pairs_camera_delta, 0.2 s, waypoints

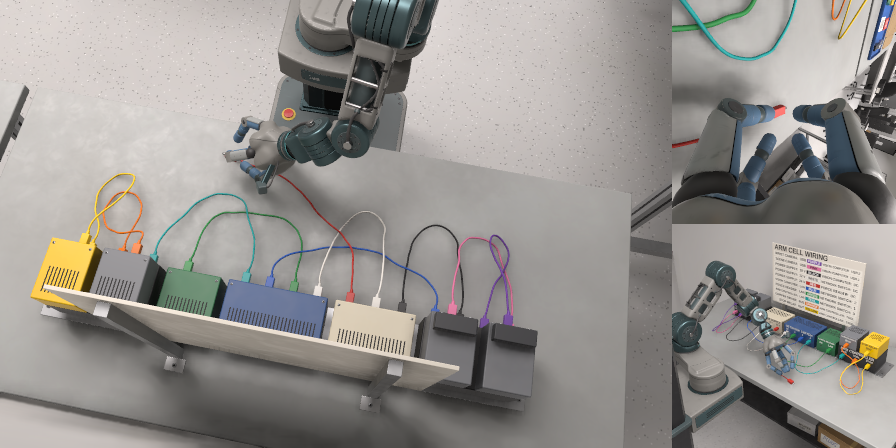R -203 -158 1319, -68 -2 74, -20 -96 -20, 40, tips 0 -30 157, 29 0 157, 0 29 157, -29 0 157. Base. Camera 1248, 1 -34 -94

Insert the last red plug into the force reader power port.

position x=-13 y=-2 z=+8 rotation rx=-0.4 ry=-0.3 rz=+0.1 grip=+1 thumb thumb_x=+0 thumb_y=+1 thumb_z=+0 index index_x=+0 index_y=+0 index_z=+0 middle middle_x=+0 middle_y=+1 middle_z=+0 ring ring_x=+1 ring_y=+0 ring_z=-1 | base forward=+0 left=+0 turn_left=+0.0
